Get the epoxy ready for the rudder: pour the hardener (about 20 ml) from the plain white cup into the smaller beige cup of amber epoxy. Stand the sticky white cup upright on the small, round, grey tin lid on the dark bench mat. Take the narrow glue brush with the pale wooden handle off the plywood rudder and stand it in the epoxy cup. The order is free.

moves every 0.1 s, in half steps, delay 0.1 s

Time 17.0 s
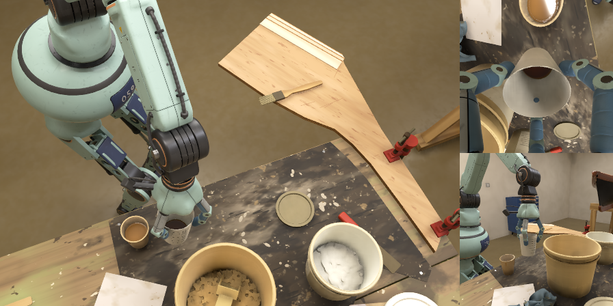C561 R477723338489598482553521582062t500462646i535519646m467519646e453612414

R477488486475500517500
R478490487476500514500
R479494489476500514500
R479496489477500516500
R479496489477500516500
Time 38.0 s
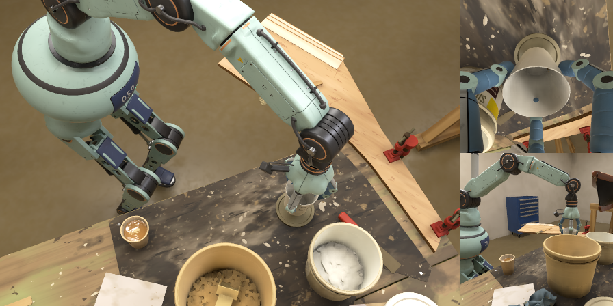C561 R546734358499600500554500584062t500461646i534519646m467519646e483641409

R500524500i492496498m507495498
R498518501
R498514501
R498512501
R500510500
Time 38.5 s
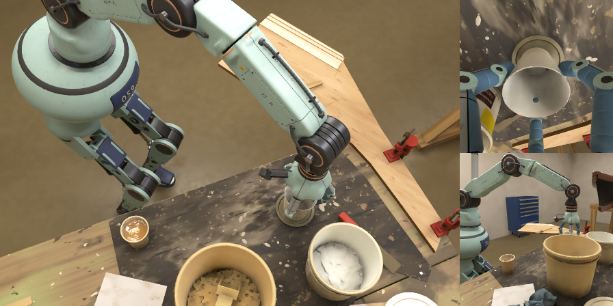C561 R546739358500600500554500584061t500461646i534520646m467518646e484643408

R499510498500500500500
R499510498
hold
hold
hold
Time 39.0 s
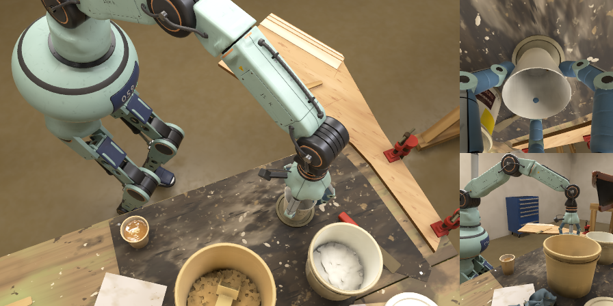C561 R546740357500600500554500584061t500462646i534520646m467518646e484643408

hold
hold
hold
Ri493494499m507496498
R500506500t500503499i496496499m504498499
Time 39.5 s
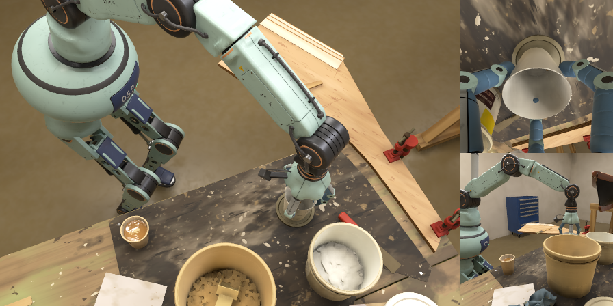C561 R546740357500600500554500584061t500462646i534520646m467518646e484643408

R500502500t500501500i499499500m501499500
R498500501t500498500i501501500m499501500
Rt500497500i503502500m497502500
Rt500492500i507504500m493504500
Rt500492500m493504500
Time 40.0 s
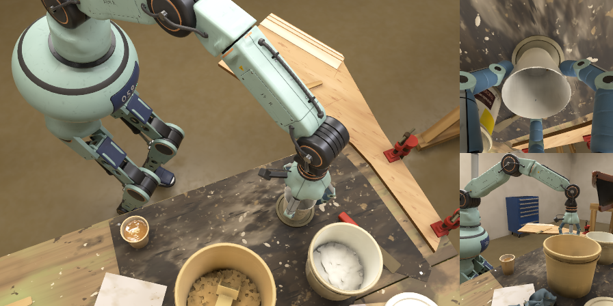C561 R545740358500600500554500584067t500458646i536521646m464520646e484643409

Rt500495501i504502501m495503501
hold
hold
hold
Rt500498500i501501500m499501500
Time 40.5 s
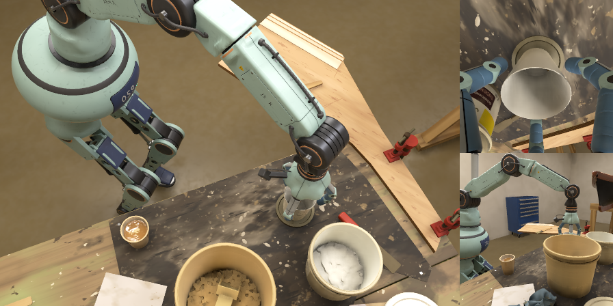C561 R545740358500600500554500584080t500452647i542524647m458524647e484643409

Rt500490502i509505502m492505502
Rt500480502i519511502m481511502
Rt500475500i523513500m477514500
Rt500479498i521512498m479512498
Rt500487498
